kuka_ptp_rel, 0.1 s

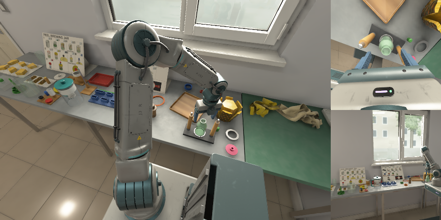R joints 66 35 -58 115 39 51 95, -99 -417 157, 0 -1 -100, -87 -49 0, 86. Torso joints 500. Base. Head -72 49. Camera -51 76 733, 21 -63 -75, -95 -32 0

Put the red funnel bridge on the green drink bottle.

PTP_REL {A1 1.62, A2 -1.25, A3 2.27, A4 -1.15, A5 -1.30, A6 0.52, A7 -6.80}
